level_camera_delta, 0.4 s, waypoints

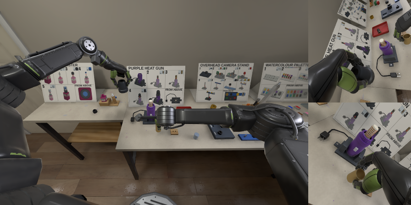R 26 470 348, 0 100 0, -3 0 100, 25, tips 15 27 124, 24 67 125, 6 67 125, -10 40 59, -21 40 54. L -176 299 499, 0 100 0, -89 0 -45, 35, tips 15 -21 124, 24 -70 125, 6 -72 125, -10 -43 55, -22 -42 51. Base. Camera 548, 0 66 76, 100 0 0

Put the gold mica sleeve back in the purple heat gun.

R495410510500500500485t501512497i499493498m500494498r499502497l500501499 L500500500500500500485t502468490i498514497m500517493r500501500l500500500 B500500500
